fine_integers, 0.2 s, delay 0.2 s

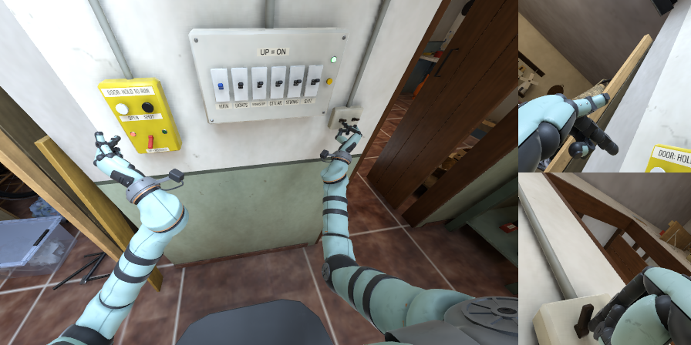R 600 -410 1193, 97 -4 26, -17 -82 54, 0, tips 18 37 67, 15 38 104, 5 37 62. L 466 241 1279, 97 14 22, 24 -80 -56, 0, tips 42 -74 76, 13 -45 106, 5 -37 62. Camera 89 -14 1500, 71 -12 -69, -16 -99 0
59987,-41043,119326,16013,4550,20561,0,1754,3667,6750,1476,3827,10392,488,3676,6235,46597,24107,127862,-16276,3866,-19412,0,4228,-7384,7557,1348,-4474,10579,483,-3676,6218

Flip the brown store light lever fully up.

58126,-41558,119634,15992,4561,20561,0,1816,3692,6798,1389,4244,10503,486,3676,6226,46630,24114,127817,-16279,3852,-19422,0,2713,-3889,6658,948,-4177,10468,517,-3646,6294
